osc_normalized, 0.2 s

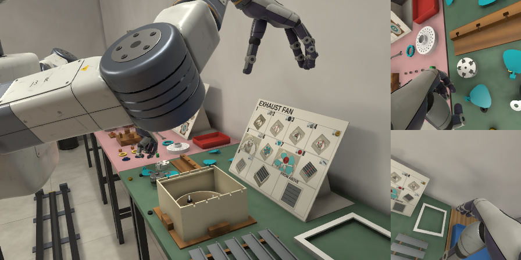R 623 -123 1260, 0 0 -100, 100 0 0, 96, tips 15 -12 123, 21 106 124, 4 106 125, -13 107 122, -28 104 102. L 331 533 852, -41 -18 -90, -61 -68 41, 13, tips 18 -27 106, 18 -67 108, 6 -44 74, -10 -40 66, -21 -39 60. Base. Camera 353 -762 1346, 14 95 -29, 98 -17 -8

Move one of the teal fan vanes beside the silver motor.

[0.000, 0.000, 0.000, 0.000, 0.000, 0.000, -1.00, 0.000, 0.000, 0.000, 0.000, 0.000, 0.000, 0.000, 0.000, 0.000, 0.000, 0.000, 0.000, 0.000, 0.000, 0.000, 0.000, 0.000, 0.000, 0.007, -0.005, 0.008, 0.71, 0.000, 0.000, 0.000, 0.000, 0.000, 0.000, 0.000, 0.000, 0.000, 0.000, 0.000, 0.000, 0.000, 0.000, 0.000, 0.000, 0.000, 0.000]
